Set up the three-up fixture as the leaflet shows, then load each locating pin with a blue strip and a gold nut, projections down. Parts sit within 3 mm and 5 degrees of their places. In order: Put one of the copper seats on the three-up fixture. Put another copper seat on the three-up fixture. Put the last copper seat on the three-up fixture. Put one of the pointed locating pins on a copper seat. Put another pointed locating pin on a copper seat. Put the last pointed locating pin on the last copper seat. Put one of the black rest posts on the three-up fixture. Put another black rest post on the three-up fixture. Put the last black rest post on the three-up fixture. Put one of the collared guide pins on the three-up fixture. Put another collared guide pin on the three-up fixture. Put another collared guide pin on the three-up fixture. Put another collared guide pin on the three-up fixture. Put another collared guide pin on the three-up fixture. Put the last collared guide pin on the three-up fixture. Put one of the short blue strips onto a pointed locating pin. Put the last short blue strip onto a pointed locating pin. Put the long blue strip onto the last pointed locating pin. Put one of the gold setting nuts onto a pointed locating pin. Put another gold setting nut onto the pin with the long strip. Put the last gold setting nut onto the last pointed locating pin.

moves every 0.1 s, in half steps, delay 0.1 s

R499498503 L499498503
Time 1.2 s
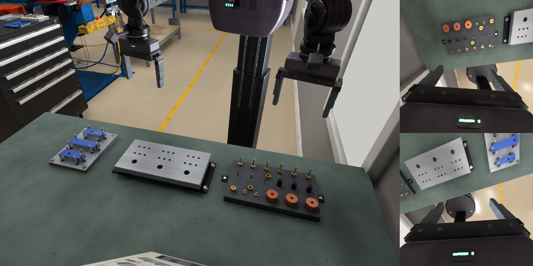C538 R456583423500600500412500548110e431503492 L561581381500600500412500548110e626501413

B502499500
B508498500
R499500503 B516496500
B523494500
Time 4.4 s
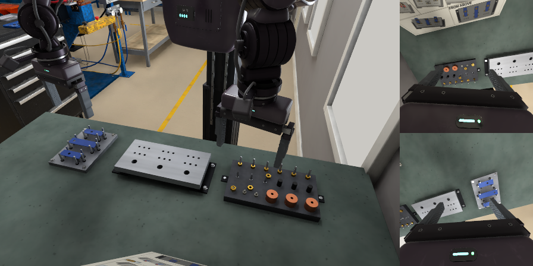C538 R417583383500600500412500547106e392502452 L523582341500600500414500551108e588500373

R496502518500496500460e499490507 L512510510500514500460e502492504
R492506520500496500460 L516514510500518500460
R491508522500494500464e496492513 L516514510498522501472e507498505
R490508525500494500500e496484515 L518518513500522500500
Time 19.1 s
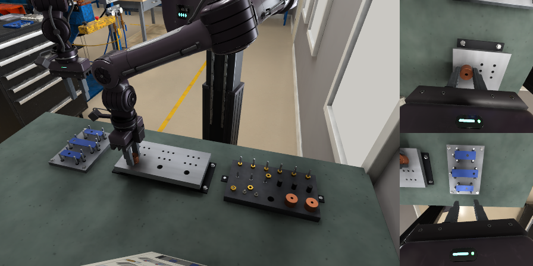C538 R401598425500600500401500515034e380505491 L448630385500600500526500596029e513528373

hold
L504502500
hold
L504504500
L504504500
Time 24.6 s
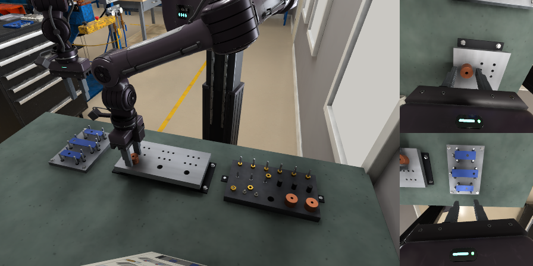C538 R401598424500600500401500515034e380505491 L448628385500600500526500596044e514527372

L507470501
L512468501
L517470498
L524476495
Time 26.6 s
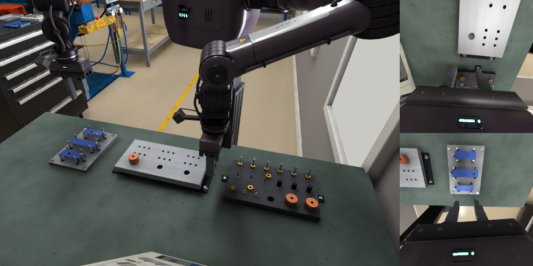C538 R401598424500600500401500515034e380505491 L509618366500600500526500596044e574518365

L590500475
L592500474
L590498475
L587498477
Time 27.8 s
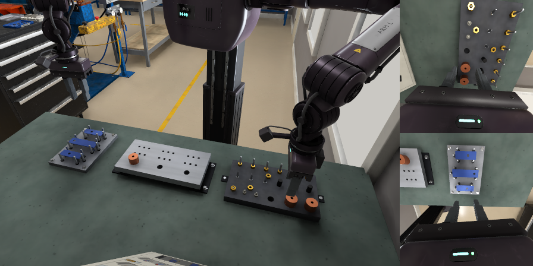C538 R401598424500600500401500515034e380504491 L556620352500600500526500596044e612521390

L516532496
L509536500
L504532503
L501528502
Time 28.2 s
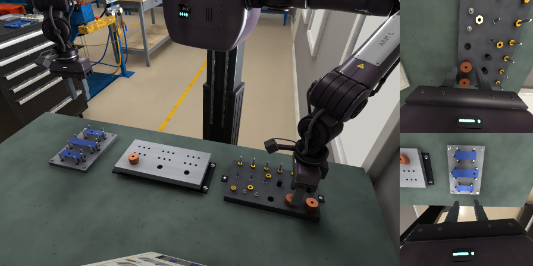C538 R401598424500600500401500515034e380504491 L560628351500600500526500596044e612522390

L501524502
L502522504
L500516504
L499508503
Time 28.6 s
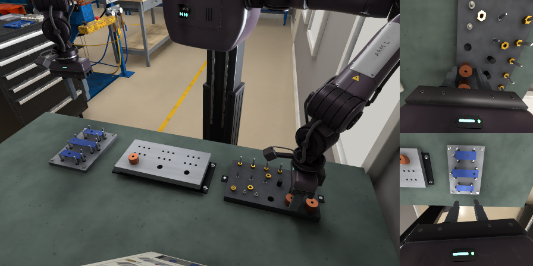C538 R401598424500600500401500515034e380504491 L560634351500600500526500596044e610523388

L498502501
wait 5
L499498503
hold
hold
L496498502
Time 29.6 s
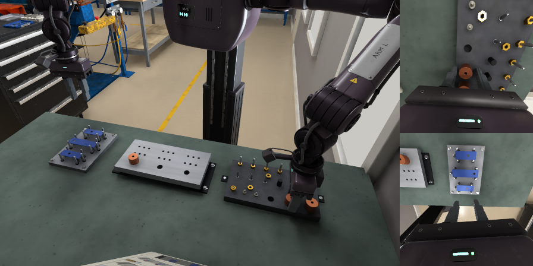C538 R401598424500600500401500515034e380504491 L559635351500600500526500597044e609523387

hold
L496496502
L497496499500500500460
L497498499500500500460
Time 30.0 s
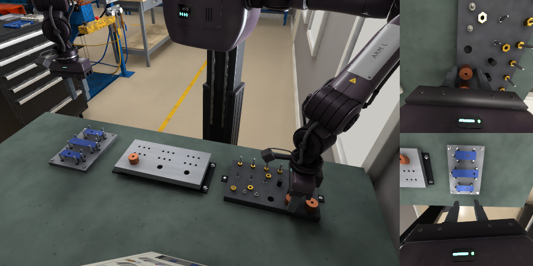C538 R401598424500600500401500515034e380504491 L559634351500600500526500597044e609523387

L501498502500500500460
hold
hold
L499498503500500500469
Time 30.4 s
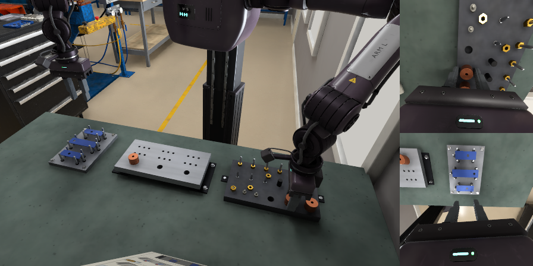C538 R401598424500600500401500515034e380504491 L559634351500600500526500597031e609523387

hold
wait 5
L501494502
L501490502
L499486503
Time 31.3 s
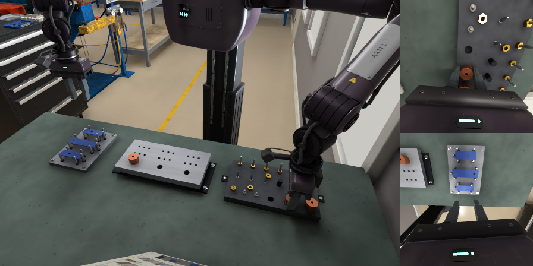C538 R401598424500600500401500515034e380504491 L559634351500600500526500597029e609523387

L499482503
L499480503
L499480503
L499478503
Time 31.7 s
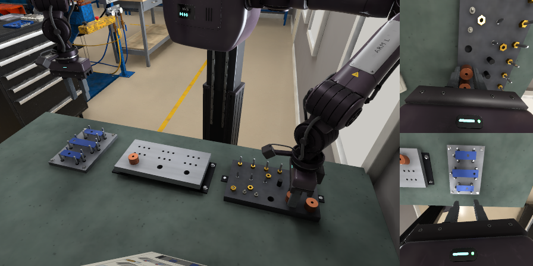C538 R401598424500600500401500515034e380504491 L559631351500600500526500596029e610522388

L499476503
L497472504
L496468504
L489466505
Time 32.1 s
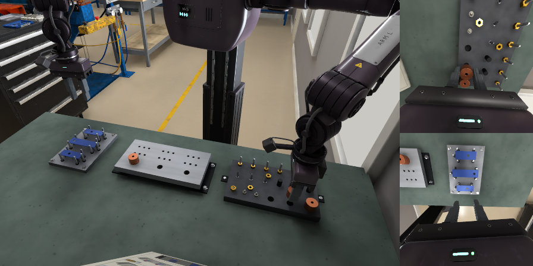C538 R401598424500600500401500515034e380504491 L558626351500600500526500596029e611522390

L482468509
L471474510
L463482512
L456490515
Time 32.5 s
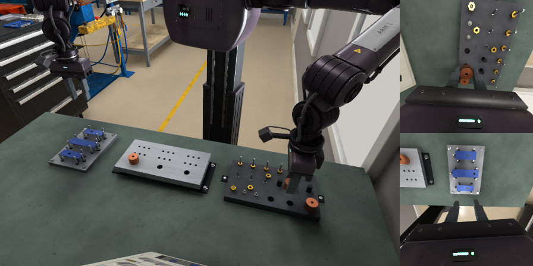C538 R401598424500600500401500515034e380504491 L554619352500600500526500596029e611521389

L449494519
L444496522
L437496522
L431496523
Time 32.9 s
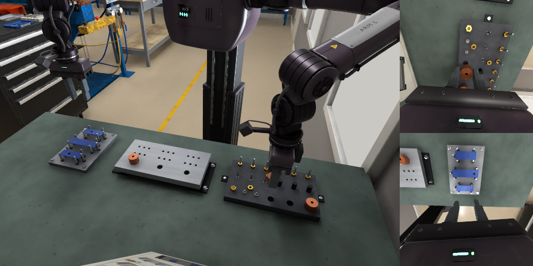C538 R401598424500600500401500515034e380504491 L543618356500600500526500597029e606521383

L425496524
L420498527
L413498528
L415498527e420498453
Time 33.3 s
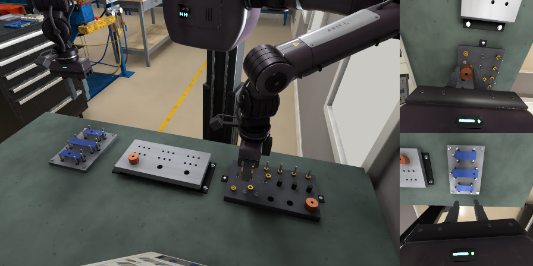C538 R401598424500600500401500515034e380504491 L526618361500600500526500597029e593521373

L417498526
L419498525
L418500528
L417500526
